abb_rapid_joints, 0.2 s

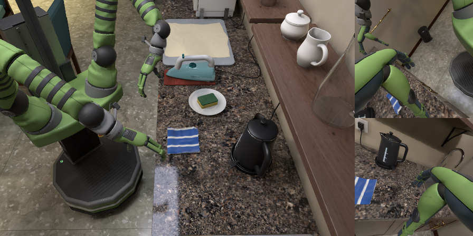R joints -41 27 -25 105 22 11 -28, 655 -8 195, 11 18 -98, 90 40 18, 118, tips 15 -27 141, 23 111 144, 6 110 144. L joints -4 -10 -9 130 -164 -51 87, 395 259 193, 5 5 -100, -25 97 4, 118, tips 15 28 141, 23 -110 144, 6 -110 144. Torso joints 480. Camera 1096 -303 991, -45 47 -76, 72 70 1
T_ROB_R: MoveAbsJ [-40.8,26.8,-24.8,104.9,22.4,11.4,-27.8], vmax, fine, tool0;
T_ROB_R: g_MoveTo 118.1;
T_ROB_R: Set_thumb [15.5,-27.4,141.0];
T_ROB_R: Set_index [22.9,110.8,144.1];
T_ROB_R: Set_middle [6.2,110.0,143.7];
T_ROB_L: MoveAbsJ [-4.0,-10.3,-9.5,129.8,-164.0,-51.4,86.9], vmax, fine, tool0;
T_ROB_L: g_MoveTo 118.1;
T_ROB_L: Set_thumb [14.9,27.5,140.9];
T_ROB_L: Set_index [23.3,-110.0,144.2];
T_ROB_L: Set_middle [6.3,-109.8,144.1];
Set_torso [480.3];

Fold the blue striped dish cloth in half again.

Stop;
